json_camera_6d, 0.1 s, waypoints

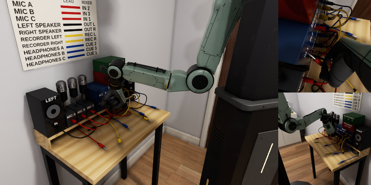R -176 85 932, -61 75 24, 58 22 79, 0, tips 22 45 129, 25 64 131, 8 54 75, -14 52 67. Base. Camera 539, 2 -92 -39
{"arm": {"position": [-0.176, 0.085, 0.932], "rotation": [-0.540, -0.619, 0.571, 0.578, 0.221, 0.786], "gripper": 0.000, "thumb": [0.022, 0.045, 0.129], "index": [0.025, 0.064, 0.131], "middle": [0.008, 0.054, 0.075], "ring": [-0.014, 0.052, 0.067]}, "base": [0.000, 0.000, 0.000]}

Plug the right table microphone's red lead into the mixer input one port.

{"arm": {"position": [-0.177, 0.080, 0.933], "rotation": [-0.538, -0.629, 0.561, 0.571, 0.218, 0.792], "gripper": 0.000, "thumb": [0.023, 0.051, 0.126], "index": [0.026, 0.059, 0.128], "middle": [0.008, 0.054, 0.076], "ring": [-0.013, 0.052, 0.067]}, "base": [0.000, 0.000, 0.000]}
